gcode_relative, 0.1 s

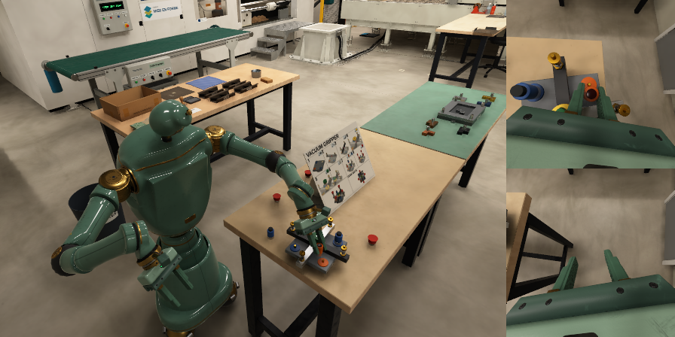R 602 -321 196, 54 18 -82, 31 -95 0, 50. L 744 143 100, 55 -16 -82, -25 -97 1, 23. Base. Camera 1145 -553 953, -60 59 -55, 72 69 -5

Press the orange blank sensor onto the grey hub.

T2 G91 G1 X5.9 Y-1.6 Z-0.3 A0.0 B0.0 C0.0 S0.0
